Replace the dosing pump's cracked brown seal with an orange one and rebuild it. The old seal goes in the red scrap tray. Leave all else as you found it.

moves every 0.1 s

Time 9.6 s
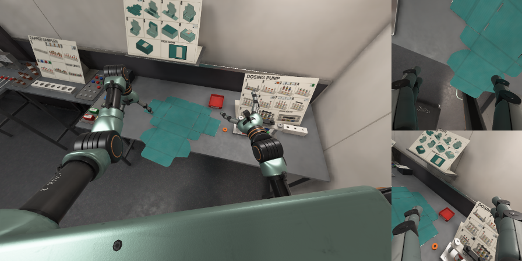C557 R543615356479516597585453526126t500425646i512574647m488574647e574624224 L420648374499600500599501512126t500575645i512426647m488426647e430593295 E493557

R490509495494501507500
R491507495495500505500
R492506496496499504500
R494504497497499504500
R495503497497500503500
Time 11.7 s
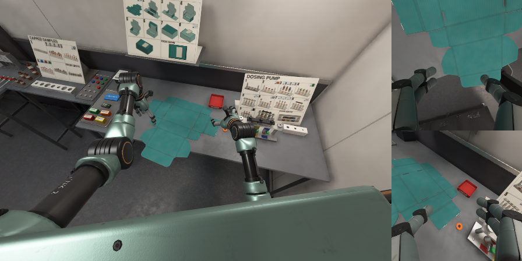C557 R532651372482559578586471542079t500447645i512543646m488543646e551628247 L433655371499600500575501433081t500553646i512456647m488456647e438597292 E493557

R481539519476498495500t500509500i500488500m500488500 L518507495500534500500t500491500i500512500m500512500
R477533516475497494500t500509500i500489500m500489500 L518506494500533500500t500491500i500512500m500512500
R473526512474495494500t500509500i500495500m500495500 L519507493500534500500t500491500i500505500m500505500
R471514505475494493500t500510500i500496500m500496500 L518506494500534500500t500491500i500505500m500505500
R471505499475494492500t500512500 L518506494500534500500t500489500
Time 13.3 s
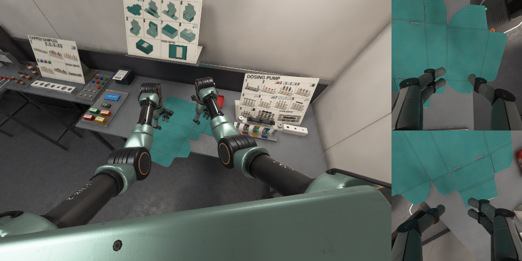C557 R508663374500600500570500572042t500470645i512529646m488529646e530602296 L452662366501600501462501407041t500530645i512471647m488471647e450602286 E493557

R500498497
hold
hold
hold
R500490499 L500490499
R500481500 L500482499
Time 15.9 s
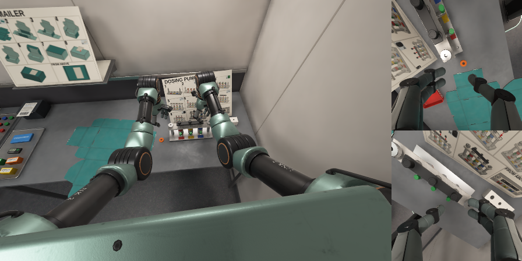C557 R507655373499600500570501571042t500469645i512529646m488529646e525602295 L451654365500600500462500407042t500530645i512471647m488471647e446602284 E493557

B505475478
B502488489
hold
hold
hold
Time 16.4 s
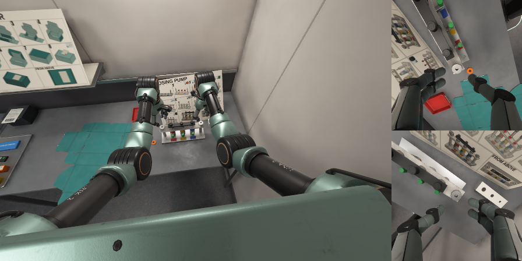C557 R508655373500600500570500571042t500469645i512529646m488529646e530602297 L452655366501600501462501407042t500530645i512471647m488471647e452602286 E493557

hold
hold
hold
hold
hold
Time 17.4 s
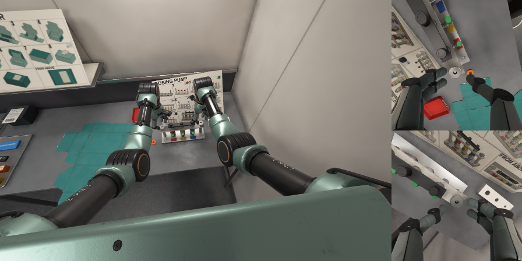C557 R506664374500600499569500572033t500475644i512525646m488525646e529601297 L450664365501600500463500407032t500525644i512475646m488475646e449604285 E493557

R496524499t500512497i500491498m500491498 L497524497t500501501i500499500m500499500
R498514498t500496501i500502501m500502501 L500514498i500498500m500498500
R500507497 L501506499i500498501m500498501
R501503497m500505501 L500502498
Rm500502501
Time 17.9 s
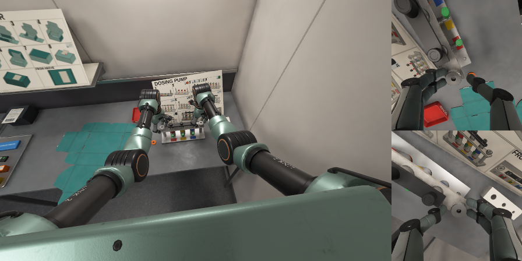C557 R505671374500600500570500572036t500473645i512526647m488526646e530599298 L450670364501600500463501407037t500527646i512473647m488473647e448604285 E493557

Rm500501500
L500499499
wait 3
L501498498
R501498498 L501497497
hold
R501499498
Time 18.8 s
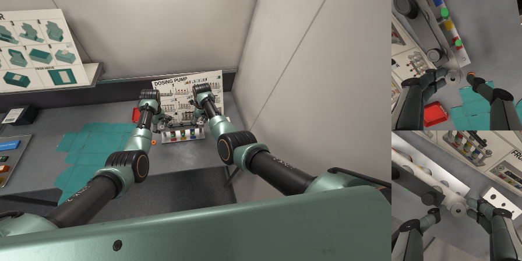C557 R505671374500600500570500572037t500472645i512526647m488527647e530600298 L450670364501600501463501407037t500527646i512473647m488473647e448604284 E493557

R501499498
hold
R501498498500499500500t500504500i500495500m500495500 L501499499t500495500i500506500m500506500
R502498498501498500500 L501499502500498501500
R502498498501497500500t500504500i500495500m500495500 L501500503500497501500t500495500i500506500m500501500
R501498497500497500500t500504500i500495500m500495500 L500500500500497500500t500495500i500506500
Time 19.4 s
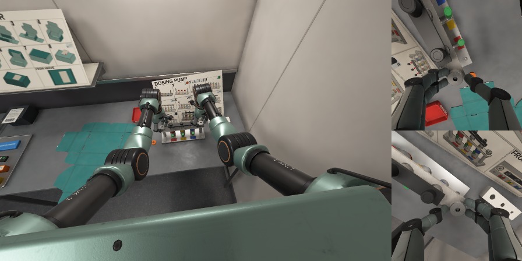C557 R506670374500600500568500574029t500476645i512522647m488522647e530601297 L450670365500600500465500406028t500522646i512478647m488477647e448603286 E493557

R501498497500497500500t500504500i500495500m500495500 L500499498500497500500t500495500i500506500
R500498498500495500500t500504500i500499500m500495500 L500499498500495500500t500499500i500501500m500502500
R500499497500490500500t500504500m500495500 L501499498500490500500t500495498i500505498m500506498
R500499497500482500500t500503499i500495498m500497499 L501499498501482500500t500489495i500509496m500511497
R500499497500471500500t500508497i500490497m500494497 L501499498501472500500t500485494i500513495m500512496
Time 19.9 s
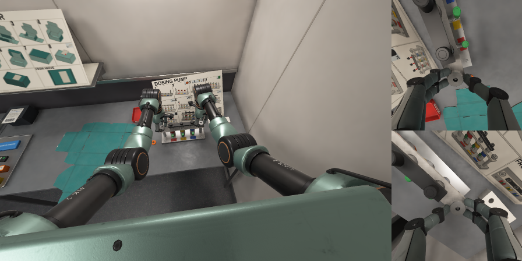C557 R506670373500600500554500584023t500480645i512521647m488518647e530601297 L450671365500600501482501402022t500519645i512481647m488479646e448603286 E493557

R500499498500460500500t500509497i500488497m500493497 L500498499500460500500t500488496i500510497m500508498
R500499498500453500500t500510496i500488496m500491497 L500498499500452500500t500492497i500508497m500506498
R500498497500448500500t500511496i500487496m500491497 L500498499500448500500m500505499
R500498497500448500500t500513495i500487495m500490496 L500498499501448500500t500491497
R500498497499449500500t500512495 L499498499501450500500m500506498
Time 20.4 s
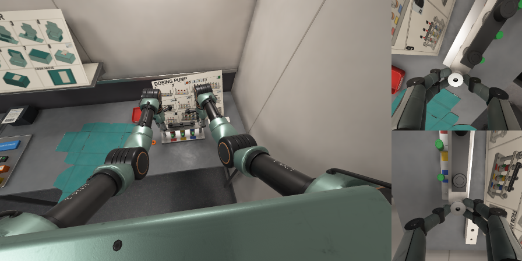C557 R506670373500600500470499595020t500481645i512519647m488518646e530602296 L451671365499600501564501423021t500519645i512482646m488480646e448603286 E493557

R499498496499459500500 L499498498500460500500t500490496
R499498496500480500500 L499498498500480500500t500491497i500507498m500505499
R499498496500494500500
L499498498501499500500
Lt500489496i500508497m500506498
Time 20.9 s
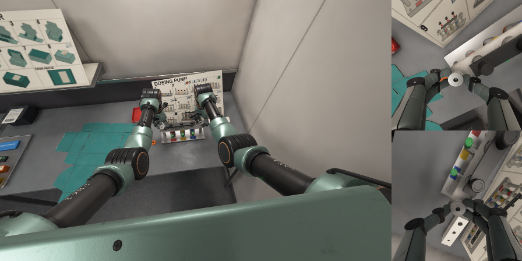C557 R506670373500600500436500577020t500481644i512519647m488518646e530601296 L451671365499600501588501452021t500519645i512482646m488480646e448603286 E493557

L499499498500500500500t500488495i500510497m500508497
Lt500486494i500511496m500509497
Lt500491497i500507498m500505499
R500498498500500500500 Lt500490497
hold
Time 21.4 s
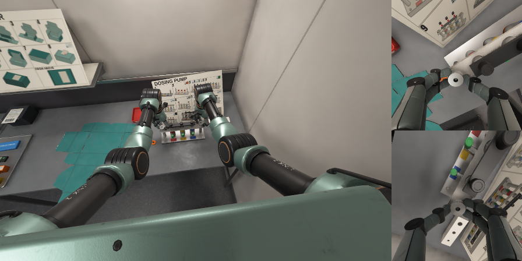C557 R506670373500600500436500577020t500481645i512519646m488518646e530601297 L451671366499600500588501452021t500519645i512482646m488480646e448602286 E493557

hold
Lt500490496
R500498498500500500500
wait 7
R500498497500501500500t500510496i500489496m500491497 L500499498500501500500t500491497i500506498
R500498496500504499500t500504499i500495499m500496499 L500499498500504500500t500496499i500503499m500502499
R500498496500513499500t500499500i500501500m500501500 L500499497500513500500t500501500i500499500m500499500
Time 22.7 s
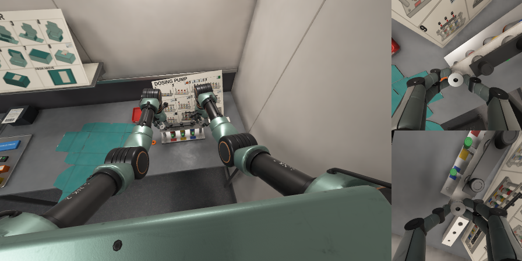C557 R506670373500600500438500579021t500481645i512520647m488518646e530601297 L451671366499600500586501450021t500519645i512482646m488480646e448602286 E493557

R499498496500525500500t500498500i500502500m500502500 L499499497500524500500t500502500i500498500m500498500
R499499496500539500500t500497500i500503500m500502500 L499499498500538500500t500503500i500497500m500497500
R500499497500550500500t500497500m500501500 L500499498500550500500i500497500m500497500
R500499498500553500500m500500499 L500498498500554500500t500502500m500498500
R500499498500554500500 L500498498500554500500i500498500
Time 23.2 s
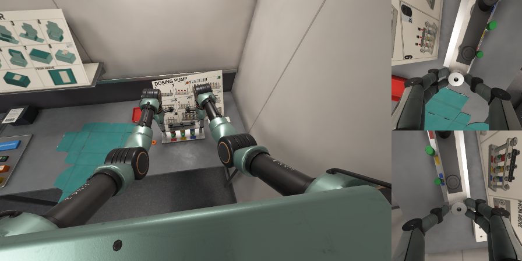C557 R506670373500600500509500600029t500477645i512523647m488523647e530601297 L451671366499600501529501404029t500523645i512478647m488477646e449603286 E493557

R500499498500555500500m500499499 L500499498500554500500
R499498499501551500500 L500499498500551500500t500501500i500499500
R499498499501533500500i500500499 L500499499500533500500t500501500i500499500m500499500
L500499499500513500500
R501499498500502500500m500501501
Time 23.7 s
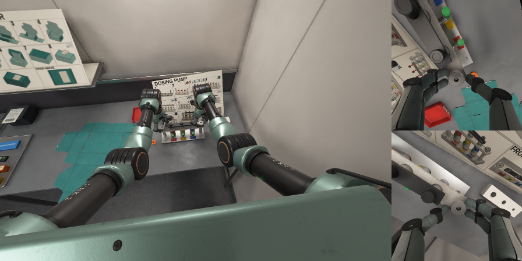C557 R506670373500600500571500570029t500477645i512524646m488522646e530601297 L450671366500600501460501408031t500525645i512476647m488476646e448603286 E493557

L500498498
Rm500501500
hold
Rt500502500i500498500m500497500 Lt500497500i500503500m500502500
R500499499500499500500t500503501i500496501m500496501 L500499498500499500500t500495500i500505500m500504500
R500499499500498500500t500503501 L500499499500498500500i500505500
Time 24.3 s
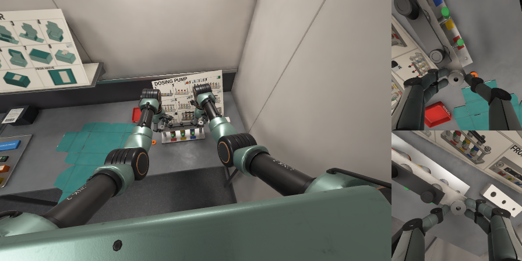C557 R506671373500600500571500570026t500478645i512523646m488521646e530601297 L450671366500600501460501408028t500523645i512478647m488477646e448603286 E493557

R501498498500498501500t500504500i500501500m500495500 L500499499500498500500t500495500i500505500m500504500
R501498498500497501500t500505500m500494500 L500498499500497500500t500501500i500505500m500504500
R501499498500491500500t500502499i500497499m500498499 L500498498500490500500i500501500
R500499499500482500500t500506498i500492499m500495498 L500498498500482500500t500496499i500502499m500501500
R500499499501466500500t500508496i500491498m500494497 L500498498500467500500t500490497i500505498m500503499
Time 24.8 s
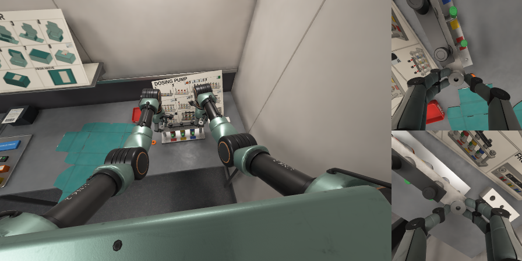C557 R506670373500600500559501581022t500481645i512522647m488518647e530601297 L450671366500600501475501403024t500522646i512481647m488480647e448603286 E493557

R500498499501453500500t500508497 L500498498500453500500t500487496i500508497m500507498
R500498498500446500500t500509497i500492498m500494498 L501499498501446500500t500487496i500509497m500509497
R499498499500445500500t500510496i500490497m500493498 L501499499501445500500i500510497m500510497
R499498498500444500500t500511496 L500498499500444500500
R499498497500445500500 L500498499500445500500
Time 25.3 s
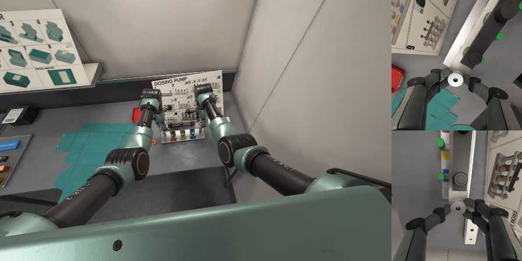C557 R506670373500600500467500594020t500482645i512522647m488517646e530601297 L451671366499600501566501425021t500519645i512482647m488480647e448602286 E493557

R498498497500461500500m500492497 L500498499500461500500
R498498496499484500500
L500498498501497500500
hold
hold
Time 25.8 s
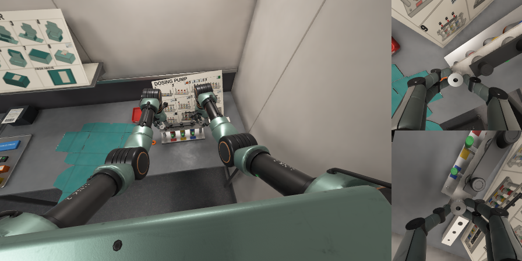C557 R506670373500600500436500577020t500482645i512522647m488517646e530601297 L451670366499600500588501452021t500519645i512482647m488480647e448603286 E493557

hold
hold
L499498497
hold
hold
R500498497500500500500
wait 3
R500498498500500500500t500510496i500489496m500493498
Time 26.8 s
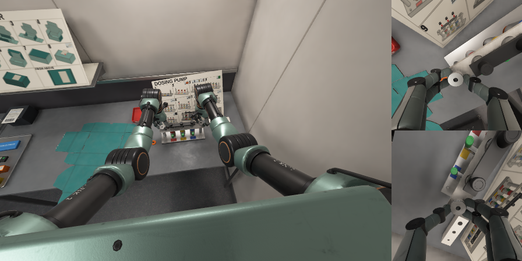C557 R507670373500600500436500577020t500482645i512522647m488517646e531601297 L451670365499600501588501452021t500519645i512482647m488480647e449603285 E493557

hold
hold
hold
R499498496500502500500t500508497i500491497m500495498 L499498497500501500500t500491497i500507498m500508497
R498498495500504500500t500503499i500497499m500498499 L499498497500504500500t500496499i500503499m500503499
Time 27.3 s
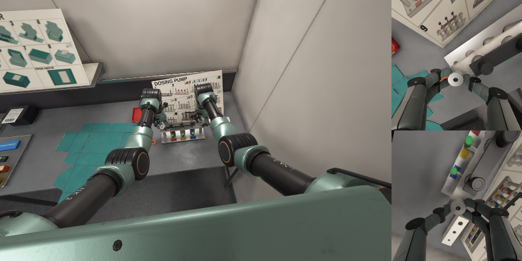C557 R506670373500600500437500578020t500482645i512521646m488517646e531601297 L451670365499600501587501451022t500520646i512482647m488480647e448603285 E493557

R498498495500513500500t500499500i500501500m500501500 L499498497500513500500t500501500i500499500m500499500
R498498495500525500500t500498500i500502500m500502500 L499498497500524500500t500502500i500498500m500498500
R498498496500539500500t500497500i500503500m500502500 L499499497500538500500t500503500i500497500m500497500
R498499497500550500500t500497500i500503500m500502500 L499499497500549500500t500504500i500496500m500495500
R499499499500556500500t500497500i500502500m500500499 L499499498500556500500m500497500
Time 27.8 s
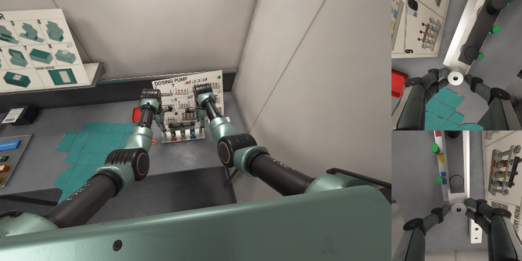C557 R506670373500600500499500600029t500478645i512525647m488523647e530601297 L450670365499600501539501408030t500524646i512477647m488476647e449603286 E493557

R501499499500557500500i500499500 L500499498500557500500m500499500
R501498499500556500500 L500499499500556500500
R500498498500550500500 L500499499500551500500
R500498498501531500500t500499500m500502500 L500498499500531500500
R500499498501511500500
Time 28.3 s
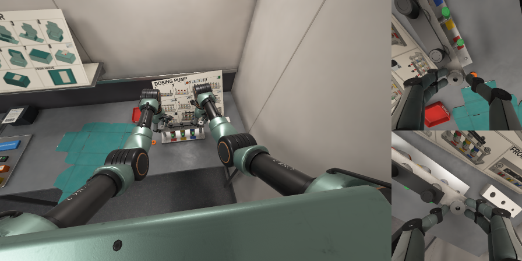C557 R506670373500600500571500570030t500476645i512524646m488522646e530601297 L450671365500600501460501408032t500525646i512476647m488476647e448603286 E493557

Rt500498500 L500498498500502500500
hold
R500498499
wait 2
L500499499
hold
L500499499
R500499498
hold
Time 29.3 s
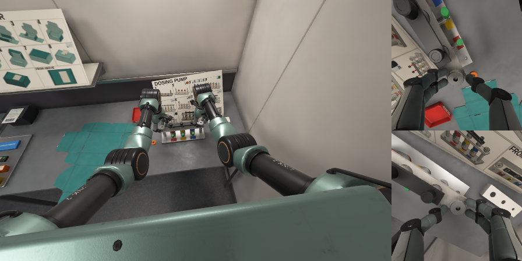C557 R506670373500600500571500570032t500475645i512524646m488523646e530601297 L450671365500600501460501409032t500525646i512476647m488476647e448603286 E493557

hold
R500499499500499500500t500504500i500495500m500496500 L500499499500499500500t500494500i500506500m500505500
R500499499500498500500 L500499499500498500500
R501499499500498500500t500504500i500495500 L500498498500497500500t500494500i500506500m500505500
R501499498500496500500t500504501i500501500m500496501 L500498498500496500500t500499499i500502499m500505500
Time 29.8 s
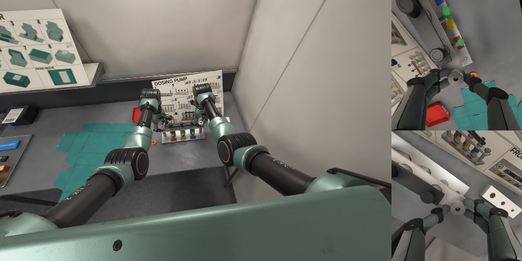C557 R506670373500600500570500571025t500478645i512521647m488520646e530601297 L450671365500600501462501408024t500521646i512480648m488480647e448603286 E493557

R500499498500490500500t500504501 L500499498500490500500m500505500
R500498497500481500500t500499500m500496500 L501499497500481500500t500494498i500506498m500503499
R500498497500465500500t500504498i500495499m500497499 L501499498500465500500t500489497i500509498m500505498
R500499498500452500500t500508496i500491497m500494497 L501499498500452500500m500506497
R500499498500445501500t500511496i500489497m500493497 L501498499501446500500m500507497
